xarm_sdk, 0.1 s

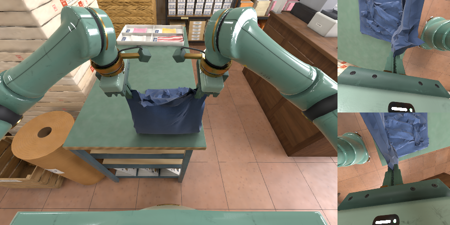R 440 -96 1130, 25 9 -97, 97 0 25, 3. L 438 127 1132, 24 -9 -97, -97 0 -24, 4. Base. Head 0 52. Camera 118 -1 1442, 62 0 -79, 0 -100 0
right.set_servo_cartesian([439.7, -95.5, 1130.3, 165.7, -5.0, 91.0])
right.set_gripper_position(27)
left.set_servo_cartesian([438.4, 126.5, 1131.6, -166.0, -4.9, -91.3])
left.set_gripper_position(30)
base.move(0.0, 0.0, 0.0)
head.move(0.0, 51.9)

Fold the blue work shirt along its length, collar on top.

right.set_servo_cartesian([439.6, -95.1, 1130.5, 165.8, -4.9, 91.0])
right.set_gripper_position(2)
left.set_servo_cartesian([438.4, 127.0, 1131.7, -166.1, -4.9, -91.2])
left.set_gripper_position(15)
base.move(24.2, -0.3, 0.0)
head.move(0.1, 51.9)
